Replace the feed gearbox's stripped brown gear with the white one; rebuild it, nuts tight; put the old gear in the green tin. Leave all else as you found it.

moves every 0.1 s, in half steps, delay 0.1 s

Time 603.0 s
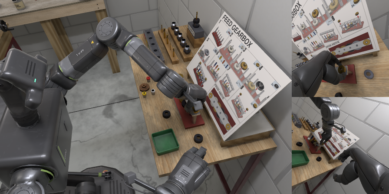C548 R525654319529586541554450568051t515514624i523579626m506579625r490540566l479539559e454650224 L539668381499600499415499447012t516472624i515434625m506455562r490457556l478458551e463607429

L496498502500552500500e490514545
L498498502498550500500e489518543
L496498502498548500500
L496498502500544500500
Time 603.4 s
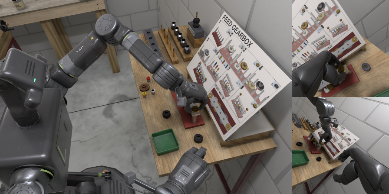C548 R525654319530586541554450567051t515514624i523579626m506579625r490540566l479539559e454650224 L538668381499600499401499484012t516471624i515434625m506455562r490457556l478458551e460609439

L498498502500542500500t499478492i504524491
L498498502498540500500
L498498502498538500500
L498498502500536500500
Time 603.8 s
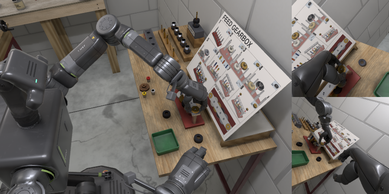C548 R525654319530586541554450568051t515514624i523579626m506579625r490540566l479539559e454651224 L537668380499600500401499512012t516471624i515434625m506455562r490457556l478458551e459614445

L498498502500534500500e499518514
L498498502500534500500e499516512
L498496504500534500500
L498496502498532500500
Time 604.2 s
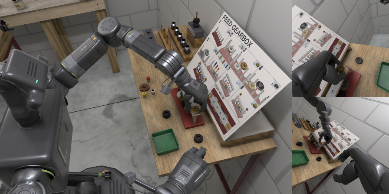C548 R525654319529586541554450568051t515514624i523579626m506579625r490540566l479539559e454651224 L537668380499600500409499541012t516471624i515434625m506455562r490457556l478458551e459618449

L498498502498532500500
L498496502500532500500
L498496502500530500500
L498498502500530500500
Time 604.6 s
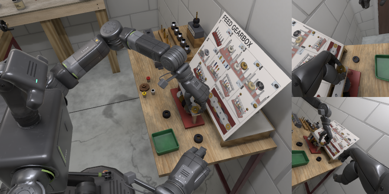C548 R525654319529586541554450568051t515514624i523579626m506579625r490540566l479539559e454651224 L536668380498600500421499561012t516471624i515434625m506455562r490457556l478458551e460623450

L498498502500532498500
L498498502500532500500t497477492e507516493
L498496500500528500500
L498496500500520500500
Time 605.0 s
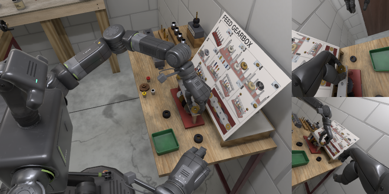C548 R525654319529586541554450568051t515514624i523579626m506579625r490540566l479539559e454651224 L536668381499600500436499577012t518471624i515434625m506455562r490457556l478458551e461627450

L496498500498514500500
L496498502498512500500
L498496502500510500500
L498496500500510500500t495478492
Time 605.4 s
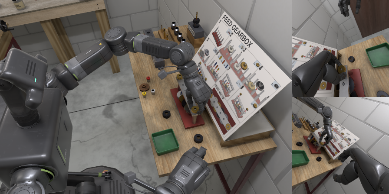C548 R525654319529586541554450568051t515514624i523579626m506579625r490540566l479539559e454650224 L536668381499600500446499584011t518471624i515434625m506455562r490457556l478458551e462629449

L498498500500512500500
L498498502500512500500
L498498502500510500500
L498498500500498500500
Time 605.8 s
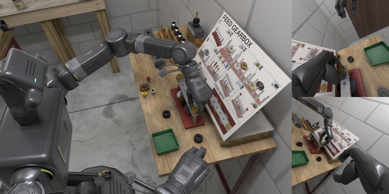C548 R525654319529586541554450568051t515514624i523579626m506579625r490540566l479539559e454650224 L536668381499600500452499588011t517471624i515434625m506455562r490457556l478458551e463631448

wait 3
Lt494477492
Lt496485495i503516495
Lt499496499i501504499
L498498502t500501500i500499500
Lt500501500i500499500
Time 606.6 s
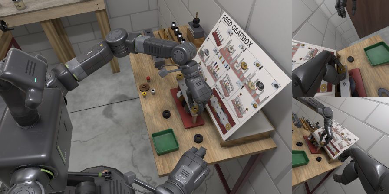C548 R525654319529586541554450568051t515514624i523579626m506579625r490540566l479539559e454650224 L536668381499600500451499587013t517472624i515434625m506455562r490457556l478458551e463631448

Lt499501500i500498500
Lt499502500i500498500
Lt499508500i500493500m500501503r500501502l500501501
Lt498508500m500501506r500504504l501503503
Lm500500507r500501505l500501504
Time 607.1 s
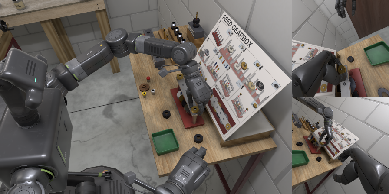C548 R525654319529586541554450568051t515514624i523579626m506579625r490540566l479539559e454650224 L536668381499600500452499587019t517476624i515429625m506455563r490457556l478458551e463631448

Lt499502500m500500506r500501503l500501503
Lm500500505r500499504l500501505
Lm500501504r500499504
Lr500499503l501500504
